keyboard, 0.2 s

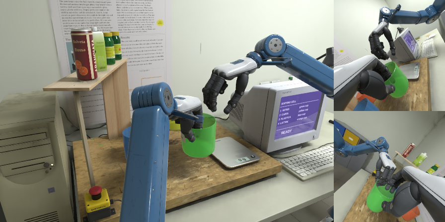R 186 282 782, -29 95 -10, -92 -31 -26, 39, tips 21 36 177, 34 97 178, 9 96 178, -14 57 94, -30 55 85. L 82 352 707, 18 92 34, -44 38 -82, 0, tips 22 -55 176, 34 -76 177, 9 -74 178, -14 -61 80, -31 -59 72. Camera 542, 0 35 94, 100 1 0

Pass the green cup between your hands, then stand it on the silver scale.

R> a1 f4 s1 x1 L> d3 r1 w1 e1
